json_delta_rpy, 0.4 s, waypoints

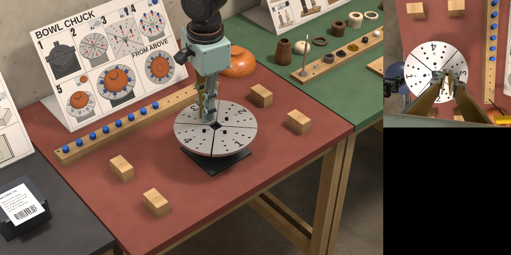R 614 352 118, 0 0 -100, 100 -4 0, 9. Camera -531 977 1192, 67 -34 -65, -47 -88 -3

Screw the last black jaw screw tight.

{"arm": {"position": {"x": 0.8, "y": -0.7, "z": 2.0}, "rotation": {"roll": 0.3, "pitch": 0.0, "yaw": -38.3}}}
